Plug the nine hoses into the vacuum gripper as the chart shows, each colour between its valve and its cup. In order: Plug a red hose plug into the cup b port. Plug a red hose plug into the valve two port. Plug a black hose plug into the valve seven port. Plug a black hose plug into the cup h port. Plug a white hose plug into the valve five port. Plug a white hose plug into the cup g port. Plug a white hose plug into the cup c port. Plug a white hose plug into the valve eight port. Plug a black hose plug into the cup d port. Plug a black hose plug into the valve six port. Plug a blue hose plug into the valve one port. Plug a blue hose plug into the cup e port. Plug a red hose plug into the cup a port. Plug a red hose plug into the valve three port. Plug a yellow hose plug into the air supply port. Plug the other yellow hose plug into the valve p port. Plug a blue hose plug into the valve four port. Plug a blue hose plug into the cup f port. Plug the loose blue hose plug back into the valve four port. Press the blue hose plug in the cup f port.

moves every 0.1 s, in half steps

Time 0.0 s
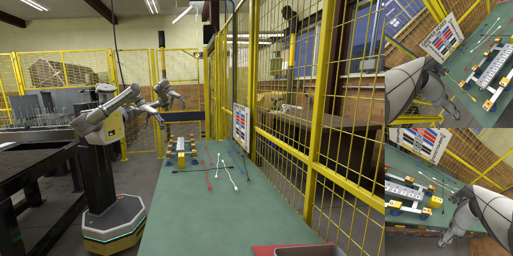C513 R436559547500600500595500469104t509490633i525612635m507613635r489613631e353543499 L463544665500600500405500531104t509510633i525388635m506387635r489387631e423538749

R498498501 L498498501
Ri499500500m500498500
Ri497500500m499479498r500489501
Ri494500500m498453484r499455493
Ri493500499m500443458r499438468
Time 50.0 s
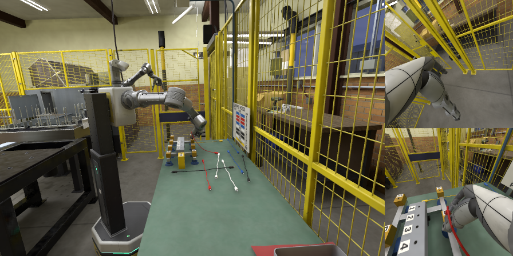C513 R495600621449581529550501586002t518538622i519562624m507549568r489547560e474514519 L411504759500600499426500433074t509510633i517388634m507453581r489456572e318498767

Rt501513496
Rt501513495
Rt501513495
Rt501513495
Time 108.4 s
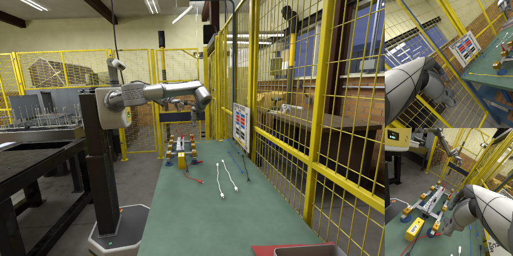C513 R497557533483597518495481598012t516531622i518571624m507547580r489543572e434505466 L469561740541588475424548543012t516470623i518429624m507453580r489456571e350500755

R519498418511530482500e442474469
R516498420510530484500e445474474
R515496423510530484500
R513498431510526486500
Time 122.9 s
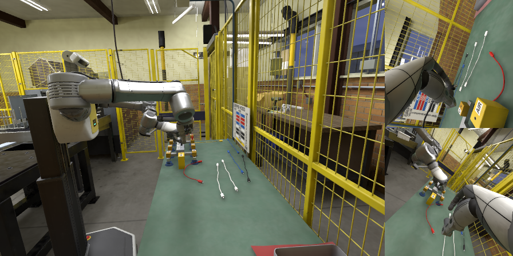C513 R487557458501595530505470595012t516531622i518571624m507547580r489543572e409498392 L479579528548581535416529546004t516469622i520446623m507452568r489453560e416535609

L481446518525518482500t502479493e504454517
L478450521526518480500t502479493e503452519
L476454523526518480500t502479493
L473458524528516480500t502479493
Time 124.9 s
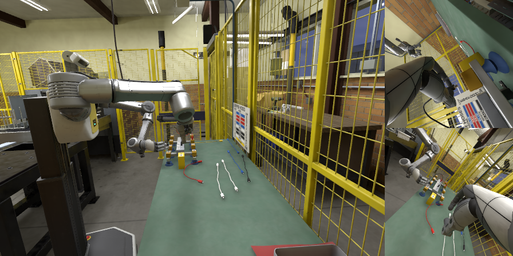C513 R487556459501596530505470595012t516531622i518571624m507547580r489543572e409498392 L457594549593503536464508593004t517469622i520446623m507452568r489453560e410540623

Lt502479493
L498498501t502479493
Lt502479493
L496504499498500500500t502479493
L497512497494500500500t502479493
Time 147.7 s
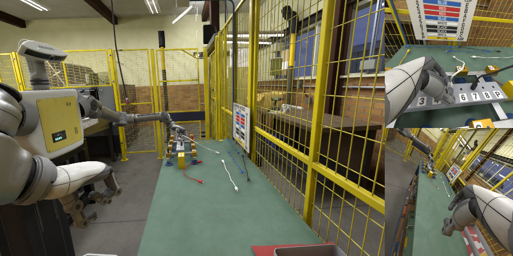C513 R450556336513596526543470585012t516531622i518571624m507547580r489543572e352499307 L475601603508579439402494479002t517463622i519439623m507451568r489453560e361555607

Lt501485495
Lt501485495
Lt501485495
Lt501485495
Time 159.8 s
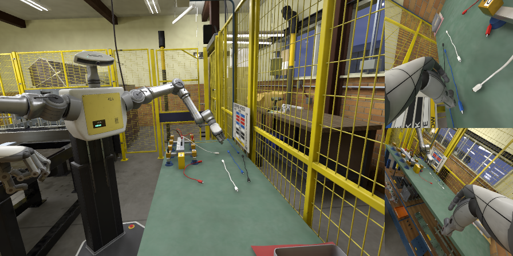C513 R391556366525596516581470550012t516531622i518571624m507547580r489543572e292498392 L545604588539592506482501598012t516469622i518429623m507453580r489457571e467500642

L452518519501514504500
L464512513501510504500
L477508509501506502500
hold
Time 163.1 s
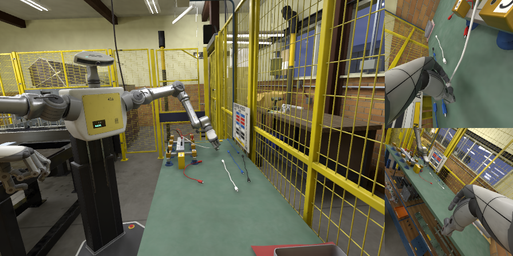C513 R391556366525596516581470550012t516531622i518571624m507547580r489543572e292499392 L539616589540592504491500600001t518461622i519435623m507453574r489457566e467504643

Lt500495498m500500497r500499497
hold
Lt500495499m500500497r500499497
hold
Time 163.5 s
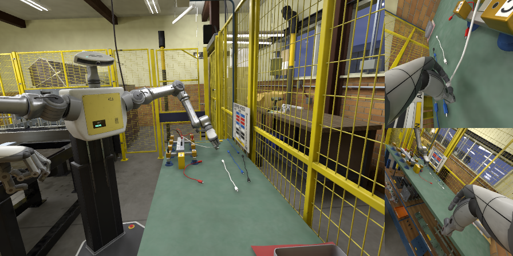C513 R391556366525596516581471550012t516531622i518571624m507547580r489543572e292499392 L539615589540592503491500600001t518461622i519435623m507453571r489456563e467504643

L498494500
L506476500504494499500t500495498m500499498r500498499
L514456502508490500500
L510446502512488501500t501494498
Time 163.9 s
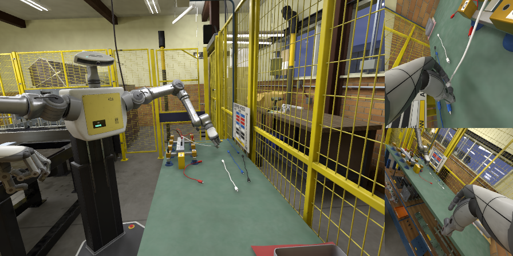C513 R391556366525596516581471550012t516531622i518571624m507547580r489543572e292499392 L540611590540592507487498599002t518461622i519435623m507452568r489454561e466501643

L504442501512490503500t500495498
L496444501513492505500t500495498
L487446501513494507500
L478448498510494511500t501494498
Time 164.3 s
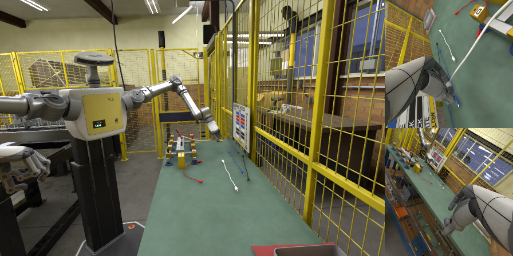C513 R391556366525596516581471550012t516531622i518571624m507547580r489543572e292499392 L541601590537591517482489598002t518461622i519435623m507452568r489454560e463493643

L473448499510496511500t500495499
L466448497511498513500t501494498i501507497
L459448498511500515500t501492497i501508496
L455450497509502515500t501491497i502509496
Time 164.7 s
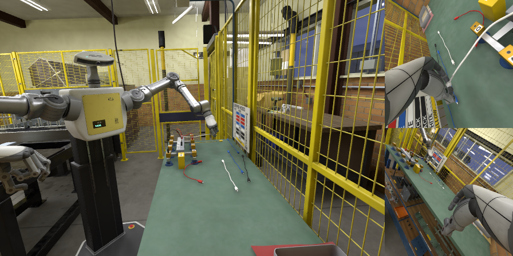C513 R391556366525596516581471550012t516531622i518571624m507547580r489543572e292499392 L533589590528593525481480596001t518461622i519435623m507452568r489454560e458487645

L449450497508504517500t501489496i502510495
L443450496508504518500t501488496i502511495
L439452497508506518500t501488495i502512494
L435454496508510518500t501488496
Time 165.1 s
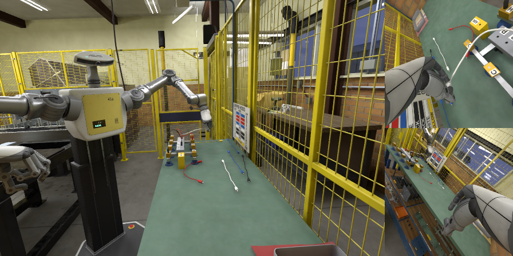C513 R391556366525596516581470550012t516531622i518571624m507547580r489543572e292499392 L522579590518594530487472595000t518460622i519436623m507452568r489454560e452481647

L431454497507512520500t501488496e477490511
L426454498507512522500t501488496
L430456499507512520500
L452472500505508514500
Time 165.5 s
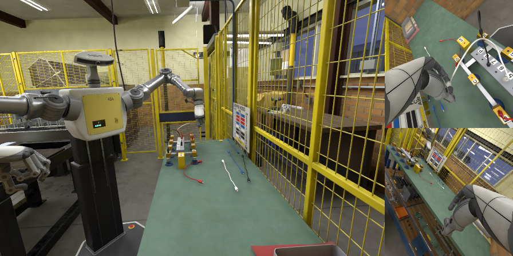C513 R391556366525596516581470550012t516531622i518571624m507547580r489543572e292499392 L507569589508594534499466594000t518460622i520436623m507452568r489454560e446478649

hold
hold
Lt501493498i501508497
L500500502500500502500t501496499i500505499
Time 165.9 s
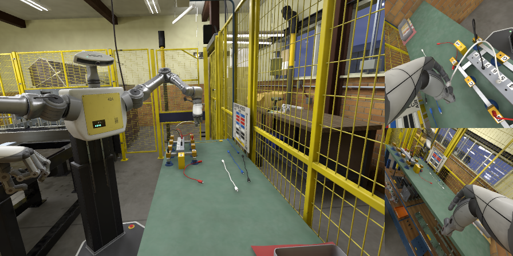C513 R391556366525596516581470550012t516531622i518571624m507547580r489543572e292499392 L505568589506594534501466594001t518460622i520435623m507452568r489454560e445478649

Li500505498
hold
hold
hold
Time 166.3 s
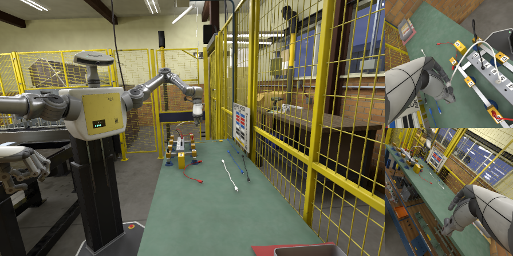C513 R391556366525596516581470550012t516531622i518571624m507547580r489543572e292499392 L504568589506594534502466594001t518461622i519435623m507452568r489454560e445478649

hold
L485496500504504507500
L473494499506510516500
L462492496508514525500
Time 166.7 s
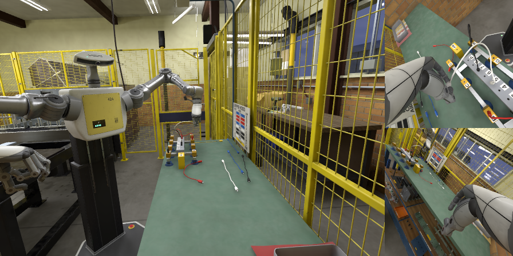C513 R391556366525596516581470550012t516531622i518571624m507547580r489543572e292499392 L501567589501593537508463593001t518461622i519435623m507452568r489454560e447478649

L453492496509516529500t501493498i501507497
L450492495511518532500t501492497i501509496
L450492495510518534500t501490496i502510495
L450492495510520535500t501489496i502511495
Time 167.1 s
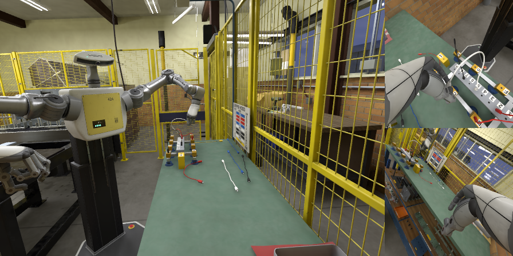C513 R391556366525596516581470550012t516531622i518571624m507547580r489543572e292499392 L490566588485589544529461588001t518461622i519436623m507452568r489454560e452481647

L450492495510520534500t501488495i502512494
L450492495508520533500t501488496
L448492495508520533500t501487495
L448492495508520535500t501488496
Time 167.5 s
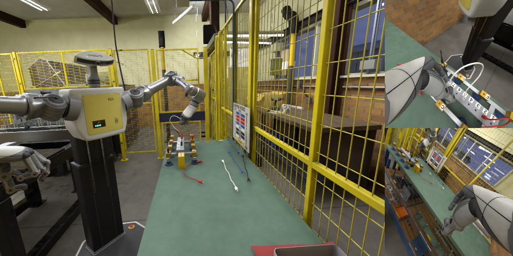C513 R391556366525596516581470550012t516531622i518571624m507547580r489543572e292499392 L479564587473581552550466580000t518460622i519436623m507452568r489454560e458484644

L448492495506520534500
L450494495506520534500
L449496497506520534500
L447502497504520534500
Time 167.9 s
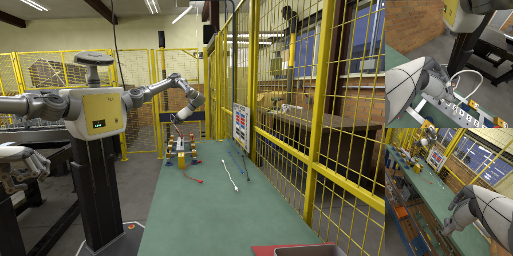C513 R391556366525596516581470550012t516531622i518571624m507547580r489543572e292499392 L468562586463571560568477570000t518460622i519436623m507452568r489454560e465488640

L447508499504522534500
L449520499504522534500
L451536500502520532500t501489496i502511495
L458564502501516527500t501490497i502510496
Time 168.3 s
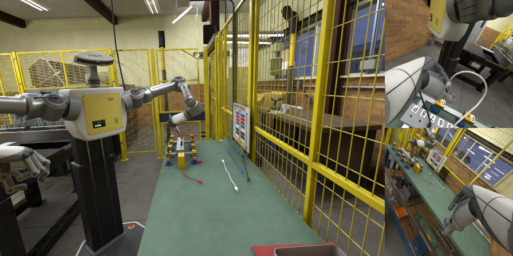C513 R391556366525596516581470550012t516531622i518571624m507547580r489543572e292499392 L458568586457561567581494558000t518460622i519436623m507452568r489454560e472495635

L468590504500514523500t501492497i502509496
L479602503500510516500t501490497i502510496e542574463
L485600502499506510500t501489496i501511495e537568462
L491584502499504504500t502488495i502513494
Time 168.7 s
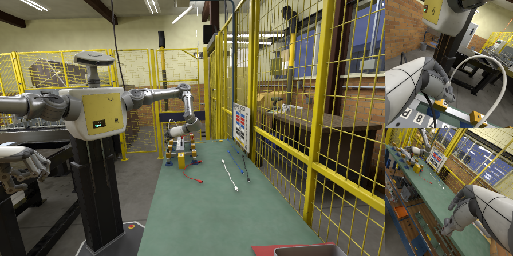C513 R391556366525596516581471550012t516531622i518571624m507547580r489543572e292499392 L454588586455555570585503553000t518460622i519436623m507452568r489454560e481510628

L495564503t501487495
L498534501t501487495
Lt501487495
Lt501489496i502511495
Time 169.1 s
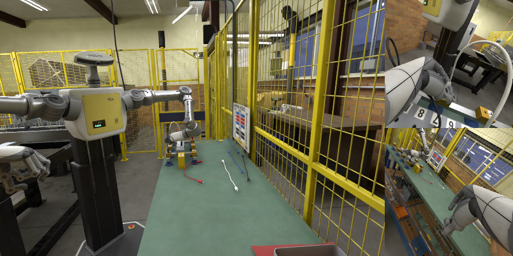C513 R391556366525596516581470550012t516531622i518571624m507547580r489543572e292498392 L453595586455555570585503552000t518460622i519436623m507452568r489454560e483515626

Lt501493498i501507497
Lt500495499i500505498
hold
L501500504
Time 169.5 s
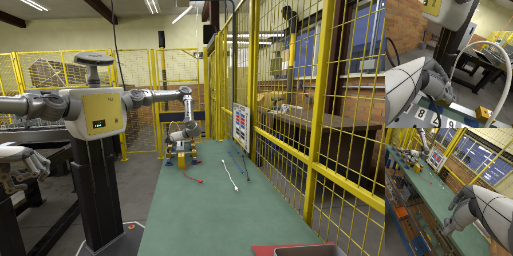C513 R391556366525596516581470550012t516531622i518571624m507547580r489543572e292499392 L454595586455556570585503552001t518461622i518435623m507452568r489454560e483515626

hold
hold
L500498502
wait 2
L498506501496500499500
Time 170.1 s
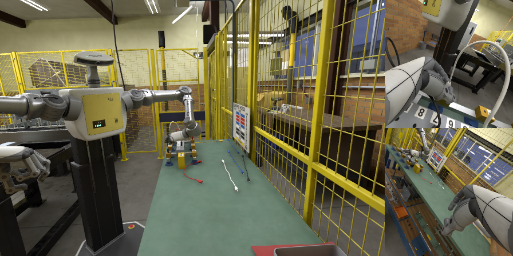C513 R391556366525596516581470550012t516531622i518571624m507547580r489543572e292499392 L454595586456556570585503552001t518461622i518435623m507452568r489454560e482515626

L496512501493500496500
L496514501493500496500
L498514501
L500514502
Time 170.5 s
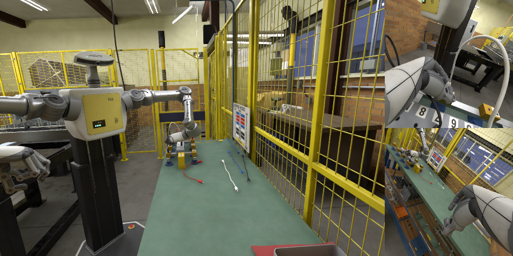C513 R391556366525596516581470550012t516531622i518571624m507547580r489543572e292499392 L453598586457559568586503552001t518461622i518435623m507452568r489454560e482516627

L500512502
L500510502
L498508501
Lt500493498i501507498
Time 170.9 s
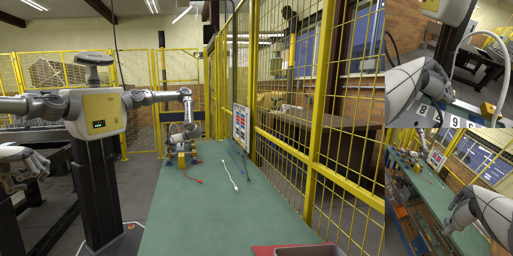C513 R391556365525596516581470550012t516531622i518571624m507547580r489543572e292499392 L453600586457559568586503552001t518461622i519435623m507452568r489454560e482517626

Lt501492497i502508497
Lt501491497i502510496
Lt501489496i502511495
Lt501486495i502514493
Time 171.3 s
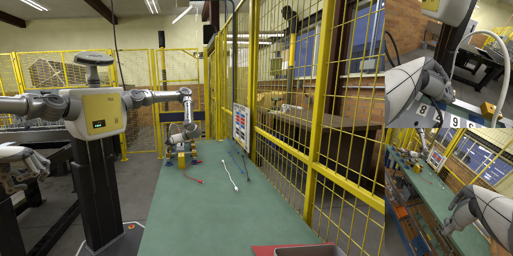C513 R391557366525596516581470550012t516531622i518571624m507547580r489543572e292499392 L453600586457559568586503552000t518460622i519436623m507452568r489454560e482517626

L500504502t502480491i503520489m500500501
L500506502t502479491i504520489
L498510501t502479491i503520489
L498512501t502479491m500500499
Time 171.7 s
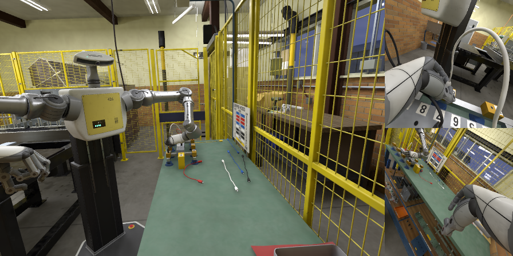C513 R391556366525596516581470550012t516531622i518571624m507547580r489543572e292499392 L453601586457559568586503552000t518460621i519436623m507452568r489454560e483518626

L500512502t502479491
L500512502t502479491
Lt502479491
Lt502479492
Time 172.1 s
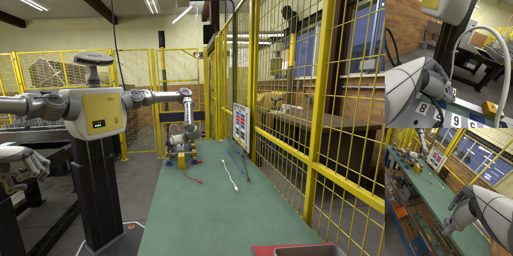C513 R391556366525596516581470550012t516531622i518571624m507547580r489543572e292499392 L453602586457559568586503552000t518460621i519437623m507452567r489454560e483519626

Lt502479492
Lt502479492
Lt502480492i504519490
L500504502t500490500i502510498m500500503r500501502
L500500502t496513510i499493507m500501506r500503506
L500498502t494528512i497476511m500503509r500501508
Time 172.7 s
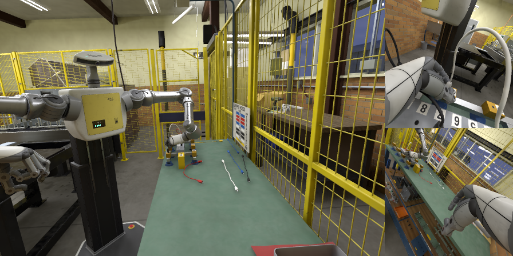C513 R391557365525596516581470550012t516531622i518571624m507547580r489543572e292499392 L453602586457559568586503552007t516466628i518433628m507453572r489456565e483519626

L500498502t494530508i497469509m500502508r500500507
L505488495t496523503i499478504m500499506r500501505
L509480488t497516499i500493500r500501503
L511474482t499507499
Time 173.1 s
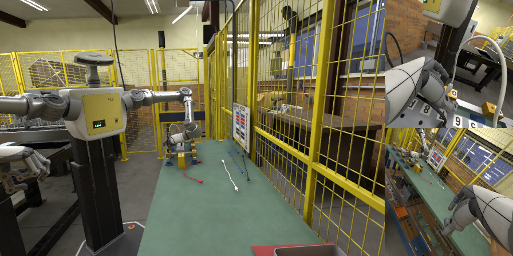C513 R391556366525596516581470550012t516531622i518571624m507547580r489543572e292499392 L455599584457559568585503552048t511493633i516406634m507453580r489457571e483518625

L511476482t500500499
L510478484
L510480484
L510480486
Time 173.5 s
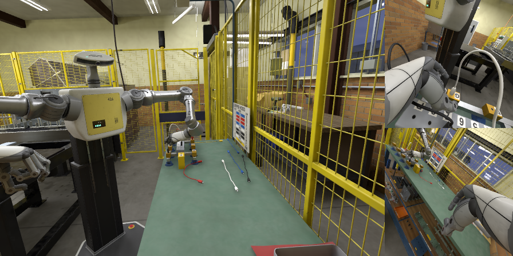C513 R391556366525596516581470550012t516531622i518571624m507547580r489543572e292499392 L457594580457559568585503552046t512492633i516407634m507453580r489456571e484516624

L510478486
L511474482
L512472478
L512468476
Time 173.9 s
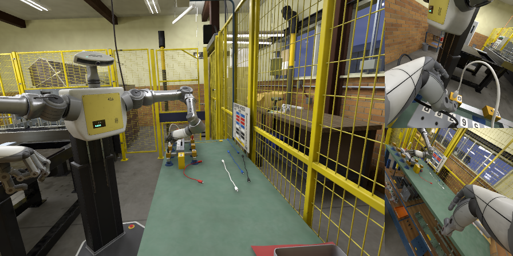C513 R391556366525596516581470550012t516531622i518571624m507547580r489543572e292499392 L460589576457559568586503552046t512492633i516407634m507453580r489456571e485515622

L517466475
L520458470
L523450465
L529438460500498498500e513476474
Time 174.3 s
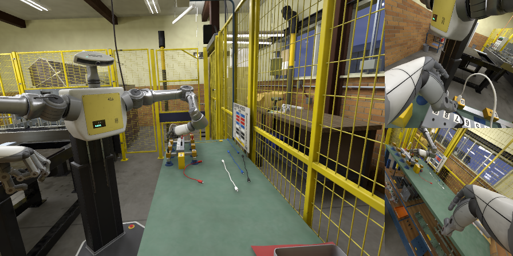C513 R391556366525596516581470550012t516531622i518571624m507547580r489543572e292498392 L465580569457560568585503552046t512492633i516407634m507453580r489456571e487513619

L535428461501496494500
L541420469504494491500
L544420480506490485500
L544438489506484477500
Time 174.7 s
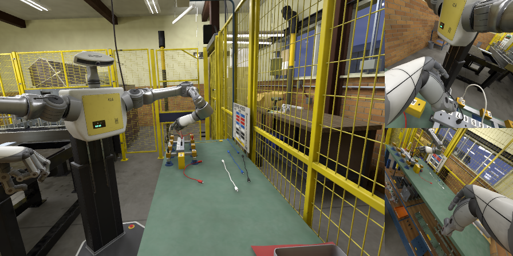C513 R391557365525596516581470550012t516531622i518571624m507547580r489543572e292499392 L472565563458561567583496556046t512492633i516407634m507453580r489456571e488505617

L539462491507480471500
L537478493508480469500
L533486494507480471500
L521492497503488480500e497470497
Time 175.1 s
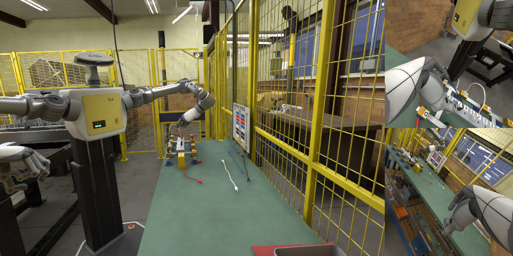C513 R391556366525596516581470550012t516531622i518571624m507547580r489543572e292499392 L481559561462566564570475567046t512492633i516407634m507453580r489456571e485500619

L506498500e502466486
Le503462480
L498500501500500500500e501462482
Le501464482
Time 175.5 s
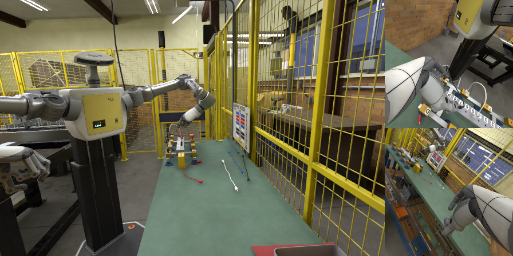C513 R391557365525596516581470550012t516531622i518571624m507547580r489543572e292498392 L482560560463567564569474567046t512492633i516407634m507453580r489456571e485492617

Le501466480
Le502466476
Le500464475
L504498501500496494500t501497497i500503497e496464483
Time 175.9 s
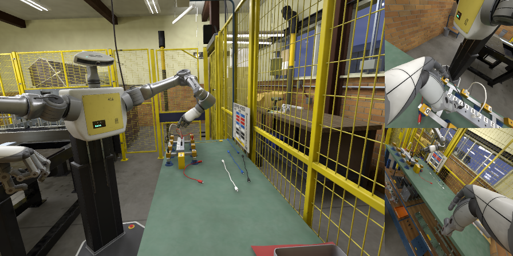C513 R391557366525596516581470550012t516531622i518571624m507547580r489543572e292499392 L482560560463567564569473567046t512492633i516407634m507453580r489456571e485484613

L517496496503486482500t502494494i500507493
L526496494503480474500t502491491i500509491
L530498495502478469500t502491493i500509493
L532498496500478469500t502490496i501509497
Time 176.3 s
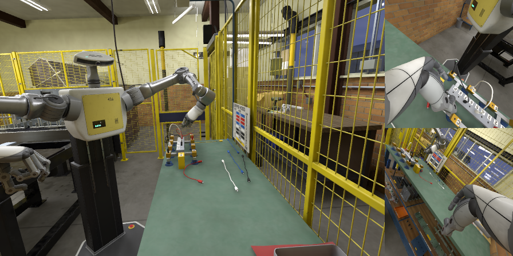C513 R391556366525596516581470550012t516531622i518571624m507547580r489543572e292499392 L488559559467572561553461575029t514481623i516419624m507453580r489456571e482481615

L532498496500476469500t501492498i501510499
L528498495500476469500i501506499
L528498495497476470500t501497500i501505500
L528498495495476470500t500497500
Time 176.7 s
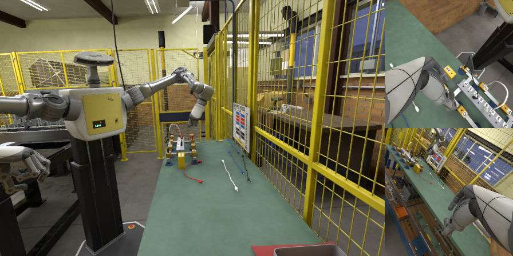C513 R391557365525596516581470550012t516531622i518571624m507547580r489543572e292499392 L494560557473579555529452583018t516474622i518427624m507453580r489456571e478480621

L530498497493478469500t500497500
L530498495491478469500t500499500i500502500
L530498495489476470500t500495499i500506498m500500499r500500499
L528498495489476470500t501498500i500500499m500500501r499500500
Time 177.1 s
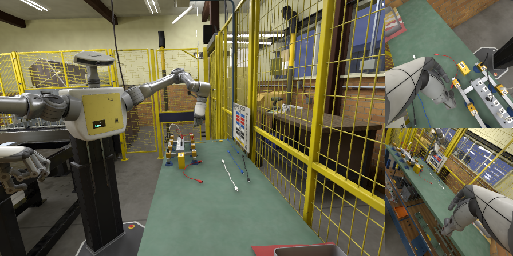C513 R391556366525596516581470550012t516531622i518571624m507547580r489543572e292499392 L501560555481586547507453588013t516471622i518431623m507453579r489456571e474481627

L528498497487478472500i500498500r499500500
L528500497485478471500r500500501
L528500497485478471500r501500500
L528500497482480473500
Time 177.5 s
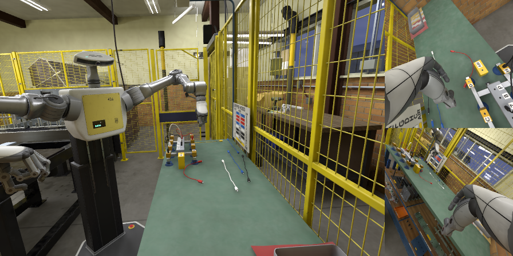C513 R391556366525596516581470550012t516531622i518571624m507547580r489543572e292499392 L508560553493593535481464591013t516470622i518429623m507453581r489456572e469483634

L530500497478482474500
L530500497476482473500
L528500497475484475500
L527500499473488477500
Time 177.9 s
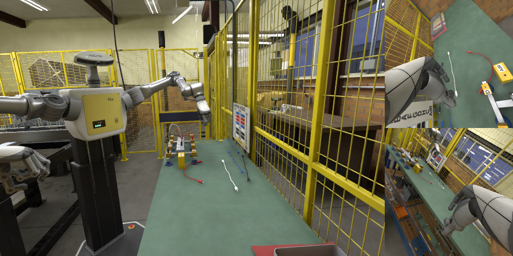C513 R391556366525596516581470550012t516531622i518571624m507547580r489543572e292499392 L515560551507598519465484592013t516470622i518429623m507453581r490456571e464485640

L529500499469490476500
L529500499467490477500
L527502499466494481500
L529502501465498483500
